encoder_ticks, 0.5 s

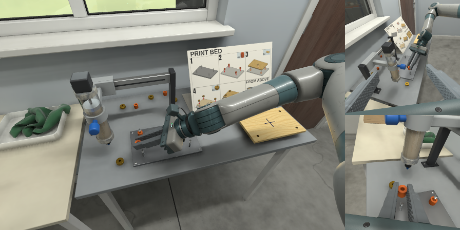R joints 90 44 -112 132 29 -24 -126, 504 8 100, 29 79 -54, 94 -34 0, 19. L joints 23 66 30 130 -55 83 -10, 402 311 391, 37 -82 -44, -91 -41 0, 110. Torso joints 605. Base. Head -14 44. Camera 133 -19 574, 70 -17 -70, -24 -97 0
3066,2553,768,3553,2375,1770,610,19,2307,2798,2387,3522,1426,2988,1934,110,605,0,0,2048,1890,2548

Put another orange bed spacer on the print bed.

3065,2571,755,3544,2367,1803,593,0,2308,2799,2386,3522,1426,2988,1934,110,605,0,0,2048,1890,2548
